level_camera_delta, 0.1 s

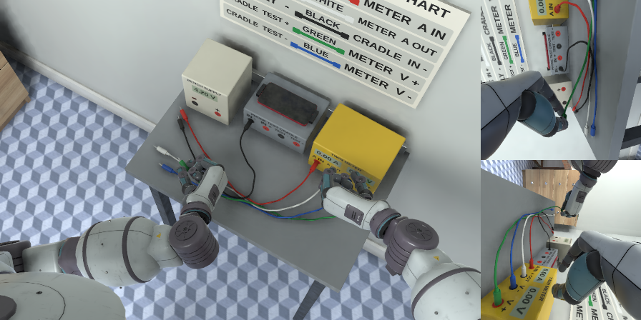R 233 1136 481, 12 50 86, -98 -5 17, 16, tips 21 33 153, 23 83 155, 8 55 93. L -121 1201 527, -57 50 66, -74 5 -67, 0, tips 21 -45 153, 24 -71 156, 8 -56 80. Base. Camera 1290, 0 91 42, 100 0 0

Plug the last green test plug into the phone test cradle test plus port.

R500500500500500500501t500500500i499500500m500499499 L513496489500512500500t501493498i501509497m500500501 B500500500
